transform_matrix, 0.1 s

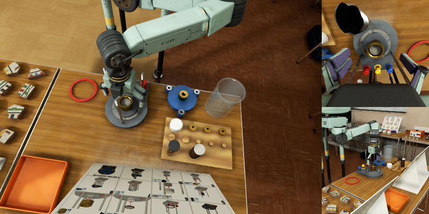R 582 25 867, 0 0 -100, -13 -99 0, 120. Base. Camera 883 134 1457, -43 4 -90, -8 99 8
matrix: 0.991 -0.130 -0.002 0.582 -0.130 -0.991 0.003 0.025 -0.002 -0.003 -1.000 0.867; gripper: 0.120
base: 0.000 0.000 0.000

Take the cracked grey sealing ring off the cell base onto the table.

matrix: 0.991 -0.131 -0.001 0.581 -0.131 -0.991 0.003 0.025 -0.002 -0.003 -1.000 0.850
